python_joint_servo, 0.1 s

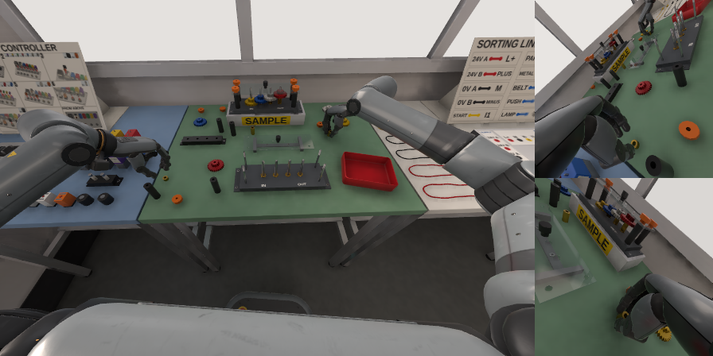R joints 62 57 -57 84 74 -54 11, 714 -206 820, -1 0 -100, 88 48 -1, 8, tips 17 34 123, 24 58 124, 6 60 124, -13 40 60. L joints -22 77 24 133 82 -63 3, 457 348 853, 0 0 -100, -88 47 0, 21, tips 17 -28 123, 25 -65 124, 6 -65 125, -13 -40 66. Torso joints 503. Base. Camera 126 4 1252, 62 4 -78, 6 -100 0
right.servo_j([1.080, 0.988, -0.998, 1.465, 1.300, -0.951, 0.188])
right.gripper.move(0.008)
right.move_thumb(0.017, 0.034, 0.123)
right.move_index(0.024, 0.058, 0.124)
right.move_middle(0.006, 0.060, 0.124)
right.move_ring(-0.013, 0.040, 0.060)
left.servo_j([-0.382, 1.340, 0.418, 2.317, 1.426, -1.092, 0.053])
left.gripper.move(0.021)
left.move_thumb(0.017, -0.028, 0.123)
left.move_index(0.025, -0.065, 0.124)
left.move_middle(0.006, -0.065, 0.125)
left.move_ring(-0.013, -0.040, 0.066)
torso.move(0.503)
base.move(0.000, 0.000, 0.000)

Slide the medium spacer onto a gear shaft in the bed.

right.servo_j([1.092, 1.005, -0.986, 1.498, 1.302, -0.977, 0.210])
right.gripper.move(0.000)
right.move_thumb(0.017, 0.040, 0.122)
right.move_index(0.024, 0.055, 0.123)
right.move_middle(0.006, 0.056, 0.123)
right.move_ring(-0.013, 0.041, 0.058)
left.servo_j([-0.384, 1.339, 0.420, 2.318, 1.426, -1.092, 0.053])
